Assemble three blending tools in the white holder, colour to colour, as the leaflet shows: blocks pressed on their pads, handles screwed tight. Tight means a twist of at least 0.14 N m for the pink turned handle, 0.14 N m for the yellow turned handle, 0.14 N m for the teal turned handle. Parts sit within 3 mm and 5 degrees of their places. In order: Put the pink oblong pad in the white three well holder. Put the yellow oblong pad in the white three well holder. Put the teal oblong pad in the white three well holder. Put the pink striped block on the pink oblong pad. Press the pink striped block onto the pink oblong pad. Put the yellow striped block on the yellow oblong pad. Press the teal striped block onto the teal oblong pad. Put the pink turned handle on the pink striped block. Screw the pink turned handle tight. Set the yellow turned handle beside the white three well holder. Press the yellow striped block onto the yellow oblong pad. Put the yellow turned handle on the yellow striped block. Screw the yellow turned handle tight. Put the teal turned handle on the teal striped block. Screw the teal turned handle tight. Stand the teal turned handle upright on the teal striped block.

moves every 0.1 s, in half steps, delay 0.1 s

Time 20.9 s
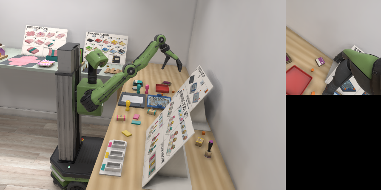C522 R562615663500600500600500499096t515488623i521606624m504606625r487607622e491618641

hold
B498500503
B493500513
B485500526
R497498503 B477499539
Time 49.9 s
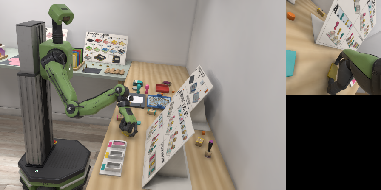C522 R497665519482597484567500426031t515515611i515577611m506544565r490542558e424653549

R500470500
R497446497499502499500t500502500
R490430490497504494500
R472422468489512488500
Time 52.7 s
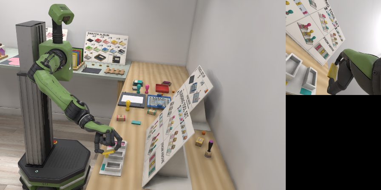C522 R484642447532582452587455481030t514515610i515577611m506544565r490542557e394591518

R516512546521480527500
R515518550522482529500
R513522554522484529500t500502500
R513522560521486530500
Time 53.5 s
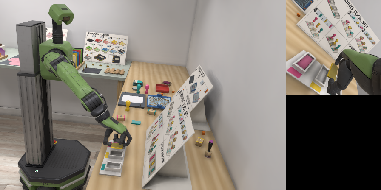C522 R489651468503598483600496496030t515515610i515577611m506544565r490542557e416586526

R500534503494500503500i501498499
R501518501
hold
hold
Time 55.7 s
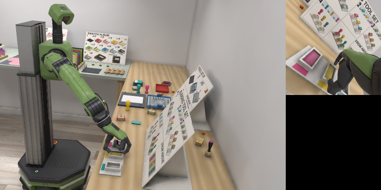C522 R489659469499598480600500495034t515514615i516581616m506544565r490542557e417588526

R499500501t500497501
R500488500503500500500i500501500m500499504r500499503
R501472501506498500500t501501496i499499494m500499509r500498509
R501454504508496500500t501504492i499498492
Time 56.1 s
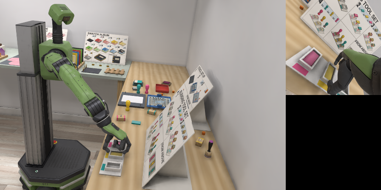C522 R489658469499598481600500495036t514511616i516581616m506544567r490541559e417588526

R501448513510492502500i500498493
R501464530508482506500t501504495i501496497
R498488547507472510500t501504498i501496499m500500501
R495500555507466513500i500498499r500500499
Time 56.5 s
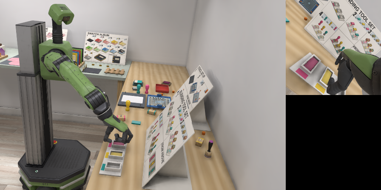C522 R489650474498599487600503505029t516516607i516577608m506543574r490540566e418586527

R490500556508464511500t501509498i501492498m500500498r500500498
R490498556507462510500t500502499i500498499m500501500r500501500
R489496555508462509500t500505499i501494499m500500498r500501499
R489496558508464509500t500497500i500504501m500500501r500500501
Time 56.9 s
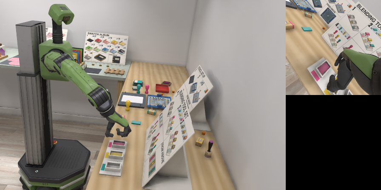C522 R487650485493599490595510531021t516522606i517572606m506544573r490540565e418584528

R488494556510464507500i499503501
R488492556508464506500i499504501
R486490555508464506500m500500501
R485486551508464506500
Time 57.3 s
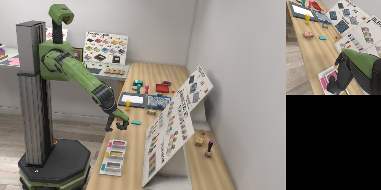C522 R485648497490599494583511555024t516520606i516574607m506544574r490540566e419581529

R482484548510464504500
R481484546510464504500
R481484543510468504500
R485488534508476503500
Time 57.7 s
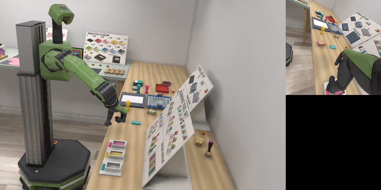C522 R481645507488599498563509577025t516519606i516575607m506544574r490540566e420578531

R488492522506484500500
R494496511503492500500
hold
hold
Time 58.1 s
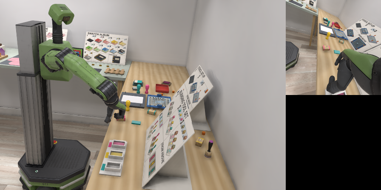C522 R480644510488599500557507582025t516519606i516575607m506544574r490540566e420578531

R499500501500500500500
B501500502
B506500512
B516500529
R506502503 B526501546
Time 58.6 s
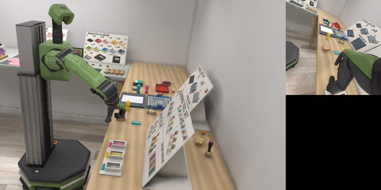C522 R481644512488599500556507583025t516519606i516575607m506544574r490540566e422578531

R510502504 B531502555
B530501553
B522501538
R493498498 B511500518
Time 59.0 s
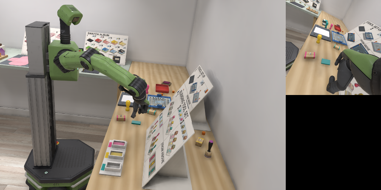C522 R511644532487599498543507590025t516519606i516575607m506544574r490540566e449577542

hold
R493498496
hold
hold
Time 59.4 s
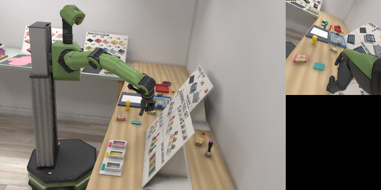C522 R517644536488599498541507591025t516519606i516575607m506544574r490540566e454578545

hold
hold
R494508508501494499500
R490518518503486500500
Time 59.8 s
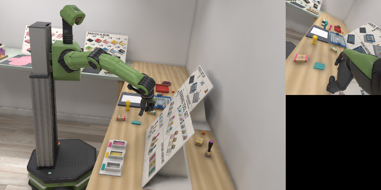C522 R517644536488599498541507591025t516519606i516575607m506544574r490540566e454578545

R482532531504476499500
R477540542507470499500
R474538542507472499500
R477532536507476499500
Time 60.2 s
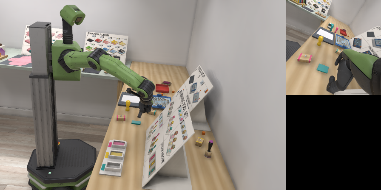C522 R513650542489599499526504596025t516519606i516575607m506544574r490540566e454578545

R481522527506482497500
R487514518504488499500
R493506510
hold
